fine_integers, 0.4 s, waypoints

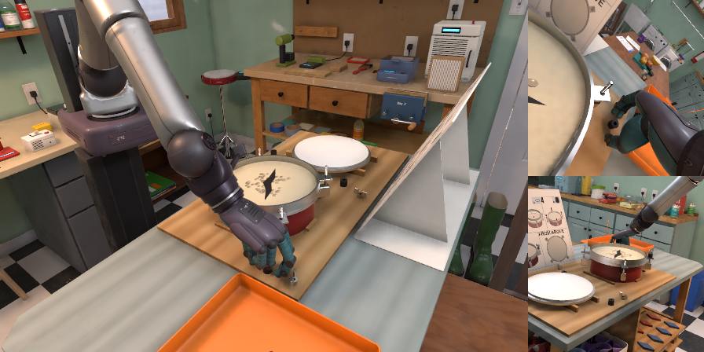R 683 -17 26, 0 0 -100, 94 35 0, 38, tips 15 21 124, 23 75 126, 6 73 126, -10 39 63, -21 39 56. Base. Camera 1024 -319 469, -64 58 -50, 69 72 -5
68310,-1681,2595,-17877,-25824,13,3811,1526,2089,12444,2319,7469,12566,643,7331,12563,-982,3950,6284,-2148,3949,5638,0,0,0

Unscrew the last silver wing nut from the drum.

67974,-1451,10723,-17881,-25830,19,3161,1536,2365,12451,2326,7001,12531,641,7054,12563,-987,3983,6585,-2060,3879,5976,5,6,0
